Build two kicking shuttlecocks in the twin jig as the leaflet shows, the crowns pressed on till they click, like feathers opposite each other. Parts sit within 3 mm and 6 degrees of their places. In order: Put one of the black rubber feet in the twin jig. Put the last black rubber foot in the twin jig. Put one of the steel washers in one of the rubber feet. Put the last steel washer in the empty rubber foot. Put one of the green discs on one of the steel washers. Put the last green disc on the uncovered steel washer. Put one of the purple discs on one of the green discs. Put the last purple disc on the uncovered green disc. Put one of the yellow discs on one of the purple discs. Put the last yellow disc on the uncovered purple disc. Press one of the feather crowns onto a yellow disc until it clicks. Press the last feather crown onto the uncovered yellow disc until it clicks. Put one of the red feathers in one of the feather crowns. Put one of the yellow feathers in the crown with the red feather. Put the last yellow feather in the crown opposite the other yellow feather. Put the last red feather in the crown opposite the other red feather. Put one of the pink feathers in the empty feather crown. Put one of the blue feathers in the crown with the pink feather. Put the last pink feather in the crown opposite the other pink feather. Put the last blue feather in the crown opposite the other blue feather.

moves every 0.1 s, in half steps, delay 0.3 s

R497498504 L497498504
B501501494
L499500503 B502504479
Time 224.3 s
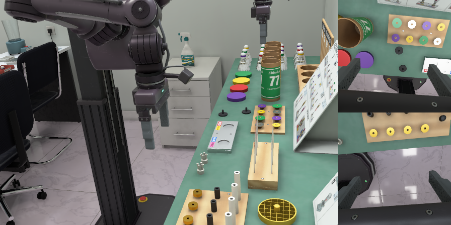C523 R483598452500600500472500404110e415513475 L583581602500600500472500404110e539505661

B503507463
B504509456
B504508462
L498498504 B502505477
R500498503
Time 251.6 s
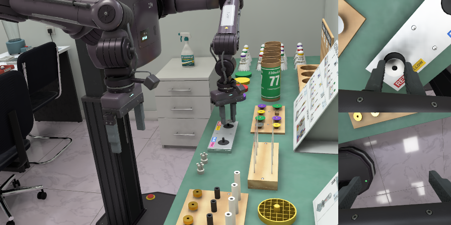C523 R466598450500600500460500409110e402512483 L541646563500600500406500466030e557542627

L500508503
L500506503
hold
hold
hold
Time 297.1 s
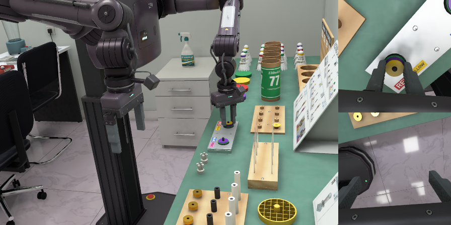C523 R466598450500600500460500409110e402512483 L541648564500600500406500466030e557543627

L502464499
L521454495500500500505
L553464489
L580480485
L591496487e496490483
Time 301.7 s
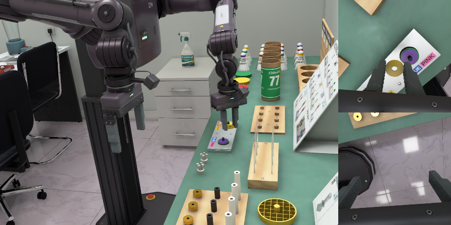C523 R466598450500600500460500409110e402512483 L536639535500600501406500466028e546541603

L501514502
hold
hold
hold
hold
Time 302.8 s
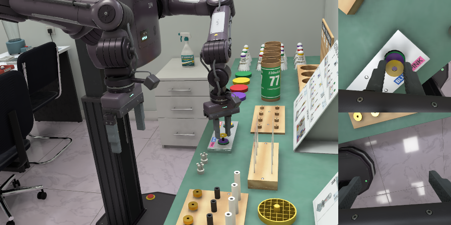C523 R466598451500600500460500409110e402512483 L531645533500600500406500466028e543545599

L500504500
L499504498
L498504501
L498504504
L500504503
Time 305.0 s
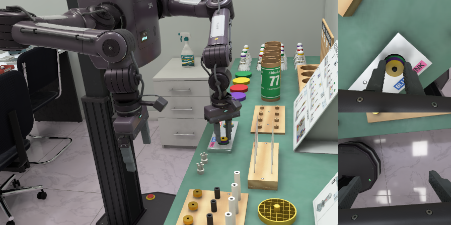C523 R470616460505599509474510404110e399529479 L532648532500600500406500466028e542547599

R539526541499472498500e538530480
R540520535494472499500e542524480
R535516532493472500500
R532510524493472500500
R528506519493474500500
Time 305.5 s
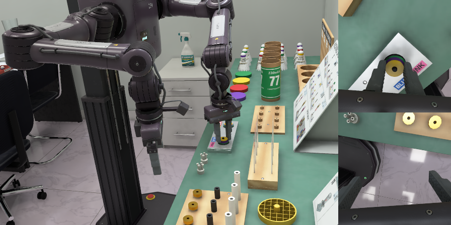C523 R481626471503599511499511401110e407540474 L532648532500600500406500466028e542547599

R523502515493478500500
R518500512491482501500e530490491 Le498502494
R513498508491486501500e527482493 Le497502495
R512498503493488500500e523488494 Le498502494
R505500504496492501500e513498498
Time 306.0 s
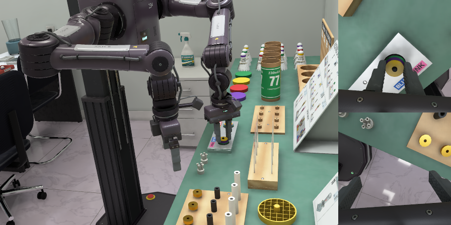C523 R489629476500600505523504403110e417545470 L532648532500600500406500466028e542547599

R501498502
hold
hold
hold
hold
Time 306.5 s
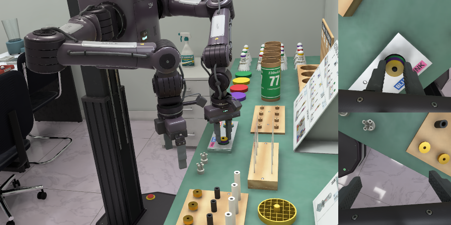C523 R491629477500600500531500405110e421542469 L532648532500600500406500466028e542547599

R498496504
hold
R498496504
hold
hold
R500498503 L500498503500500500515
L500498503499500498508
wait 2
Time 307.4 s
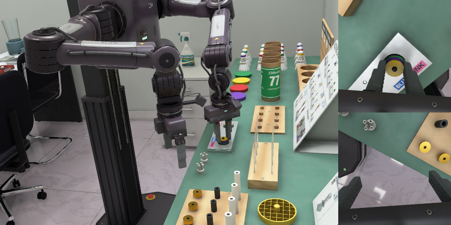C523 R491628477500600500530500405110e421542469 L532648532500600500406500466028e542547599

hold
L498484501
R500498503500500500460 L498460501
R508502514500500500460 L502434506e507460507
R521508529499500498460 L507414517e512434516
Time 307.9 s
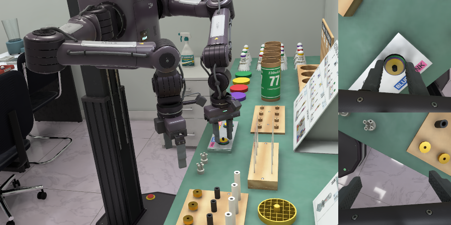C523 R491628477500600500530500405110e421542469 L532648532500600500406500466036e543547599

R539516544 L514412537e518428532
R555524556500500500460 L523422560501502502500e527436555
R561530562500500500460 L530440577501504502500e526434567
R560538563500500500461 L534460586501504502500e526446577
R540540545 L538470591500504500500
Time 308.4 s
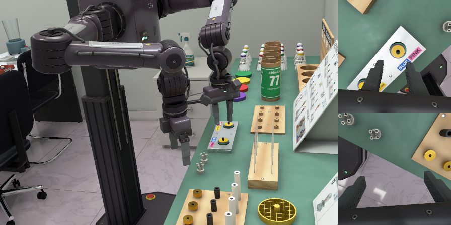C523 R496631482500600500530500405088e427543468 L533629535501600500406501466036e546534604

R516536518e531508502 L540476594500504500500
R504526502 L540478594501504502500
R499516498 L537480594501504502500
L537480594500504500500e504484591
R500500503 L538476598502504499500e496480594
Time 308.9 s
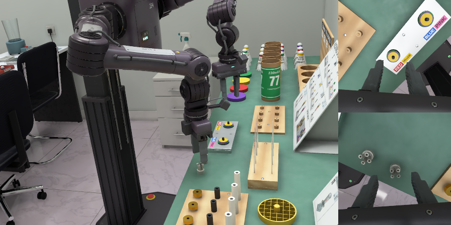C523 R509641495500600500530500405046e446546468 L544618559500600499405500469036e554521628

L537474599502504499500e489486591
L536478595500504500500e484494588
L535480590501504502500e482498584
L538478588500504500500e476500576
L540476590502504499500
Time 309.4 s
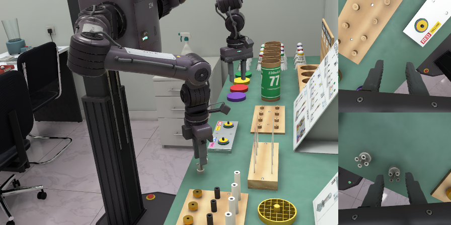C523 R509643494500600500530500405034e446547468 L555612585500600500404500473036e554517655

L536474592
R498498501 L536476592500504500500
L536480592500504500500
L531492578e473512544
L522510555502502499500
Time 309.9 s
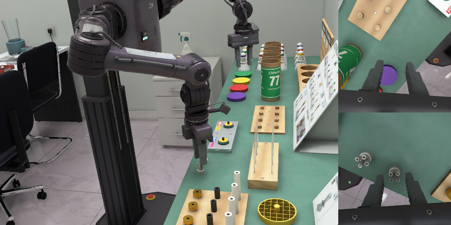C523 R509643494500600500530500405034e446547468 L566606610500600500403500477036e546518679

L511514529
L503508510
hold
hold
hold
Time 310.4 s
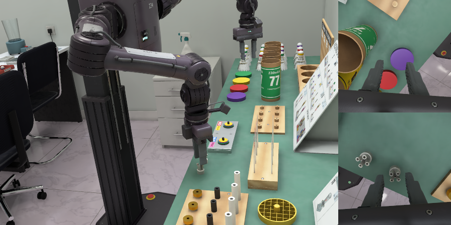C523 R509643495500600500530500405034e446547468 L573605628500600499402500479036e539522692

hold
hold
R497500500 L496498498
hold
L497500500
hold
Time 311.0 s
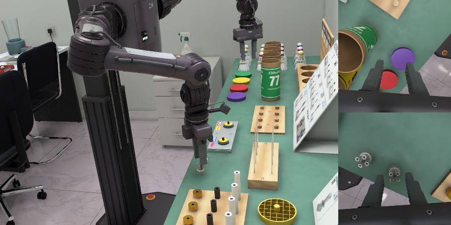C523 R509643495500600500530500405034e446547468 L573605628500600500402500479036e539522692

hold
R497516500 L498498501
R496534501
R496538501
R498532501
R498522501
